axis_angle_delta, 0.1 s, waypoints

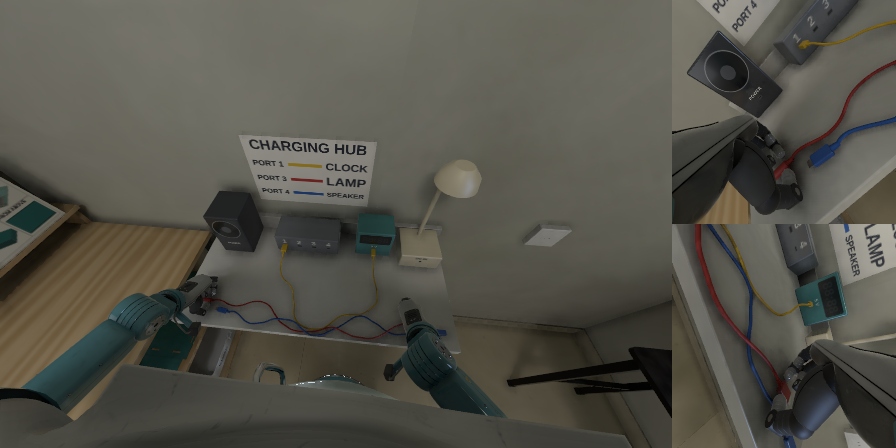R 316 -184 0, 12 -42 -90, 96 26 0, 14, tips 16 26 105, 17 68 108, 7 43 74. L 313 394 -5, 1 7 -100, -100 -1 -1, 10, tips 17 -28 106, 18 -64 107, 6 -43 74. Base. Camera 114 9 632, 63 7 -77, 11 -99 0

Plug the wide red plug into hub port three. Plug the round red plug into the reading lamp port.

right position: 0.1 -0.1 -0.3; rotation: -0.38 0.07 0.92 0.2; gripper: 0.9; thumb: 0.1 0.4 0.1; index: 0.0 -0.5 0.0; middle: 0.0 0.0 0.0
left position: 0.0 -0.1 -0.5; rotation: 0.11 0.70 -0.70 0.6; gripper: 0.6; thumb: 0.0 -0.4 0.0; index: 0.0 0.4 0.1; middle: 0.0 0.0 0.0
base: -0.1 0.0 0.0
